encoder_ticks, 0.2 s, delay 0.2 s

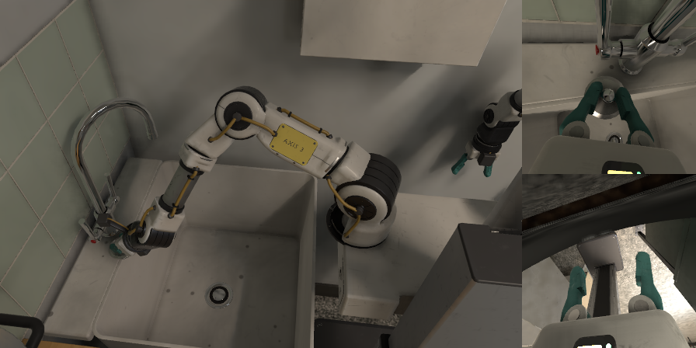R joints 12 29 13 126 -14 26 12, 384 -177 936, 0 0 -100, 0 -100 0, 72. L joints 71 61 -32 97 -52 -41 55, 54 726 908, 24 68 -69, 94 -33 0, 19. Torso joints 725. Camera -445 325 1718, 69 8 -72, 12 -99 1
2184,2375,2191,3485,1890,2347,2180,72,2851,2746,1679,3155,1459,1584,2672,19,725

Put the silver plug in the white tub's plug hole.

2182,2374,2191,3485,1890,2348,2182,72,2746,2691,1674,3405,1670,1509,2494,0,725
